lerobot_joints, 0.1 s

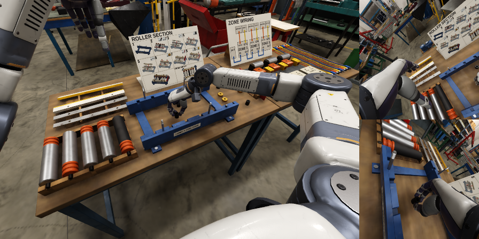R joints 77 61 -86 97 94 -48 -19, 572 -255 64, 0 0 -100, 64 77 0, 10, tips 15 35 124, 24 63 126, 6 56 125, -10 40 59, -21 40 53. L joints 95 -6 -45 65 37 -111 47, 623 -51 391, 0 0 -100, -100 0 0, 96, tips 15 12 123, 21 -106 124, 4 -106 125, -13 -107 122, -28 -104 102. Torso joints 684. Base. Camera 121 -37 546, 61 -31 -72, -45 -89 0
{"right_j1.pos": 77.3, "right_j2.pos": 61.3, "right_j3.pos": -85.9, "right_j4.pos": 97.1, "right_j5.pos": 94.1, "right_j6.pos": -48.3, "right_j7.pos": -18.8, "right_grip.pos": 10, "right_thumb_x.pos": 14.9, "right_thumb_y.pos": 34.8, "right_thumb_z.pos": 123.9, "right_index_x.pos": 24.0, "right_index_y.pos": 63.5, "right_index_z.pos": 125.6, "right_middle_x.pos": 5.6, "right_middle_y.pos": 56.1, "right_middle_z.pos": 124.5, "right_ring_x.pos": -9.7, "right_ring_y.pos": 40.4, "right_ring_z.pos": 58.5, "right_little_x.pos": -20.9, "right_little_y.pos": 39.8, "right_little_z.pos": 53.1, "left_j1.pos": 94.8, "left_j2.pos": -5.5, "left_j3.pos": -45.2, "left_j4.pos": 65.5, "left_j5.pos": 37.1, "left_j6.pos": -110.9, "left_j7.pos": 46.9, "left_grip.pos": 100, "left_thumb_x.pos": 15.0, "left_thumb_y.pos": 12.0, "left_thumb_z.pos": 123.1, "left_index_x.pos": 21.1, "left_index_y.pos": -105.6, "left_index_z.pos": 124.2, "left_middle_x.pos": 4.0, "left_middle_y.pos": -106.2, "left_middle_z.pos": 125.3, "left_ring_x.pos": -12.6, "left_ring_y.pos": -106.9, "left_ring_z.pos": 121.5, "left_little_x.pos": -28.2, "left_little_y.pos": -104.4, "left_little_z.pos": 102.2, "t1.pos": 684.1, "forward.pos": 0.0, "left.pos": 0.0, "turn_left.pos": 0.0}

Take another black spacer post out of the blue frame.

{"right_j1.pos": 80.9, "right_j2.pos": 61.9, "right_j3.pos": -83.4, "right_j4.pos": 98.4, "right_j5.pos": 95.6, "right_j6.pos": -53.6, "right_j7.pos": -17.1, "right_grip.pos": 0, "right_thumb_x.pos": 15.7, "right_thumb_y.pos": 44.9, "right_thumb_z.pos": 120.8, "right_index_x.pos": 22.8, "right_index_y.pos": 56.8, "right_index_z.pos": 123.6, "right_middle_x.pos": 5.6, "right_middle_y.pos": 53.9, "right_middle_z.pos": 123.5, "right_ring_x.pos": -9.8, "right_ring_y.pos": 41.0, "right_ring_z.pos": 57.3, "right_little_x.pos": -20.6, "right_little_y.pos": 39.9, "right_little_z.pos": 52.1, "left_j1.pos": 94.4, "left_j2.pos": -5.4, "left_j3.pos": -45.3, "left_j4.pos": 66.0, "left_j5.pos": 37.0, "left_j6.pos": -110.9, "left_j7.pos": 47.1, "left_grip.pos": 100, "left_thumb_x.pos": 15.0, "left_thumb_y.pos": 12.0, "left_thumb_z.pos": 123.1, "left_index_x.pos": 21.1, "left_index_y.pos": -105.6, "left_index_z.pos": 124.2, "left_middle_x.pos": 4.0, "left_middle_y.pos": -106.2, "left_middle_z.pos": 125.3, "left_ring_x.pos": -12.6, "left_ring_y.pos": -106.9, "left_ring_z.pos": 121.5, "left_little_x.pos": -28.2, "left_little_y.pos": -104.4, "left_little_z.pos": 102.2, "t1.pos": 687.1, "forward.pos": 0.0, "left.pos": 0.0, "turn_left.pos": 0.0}
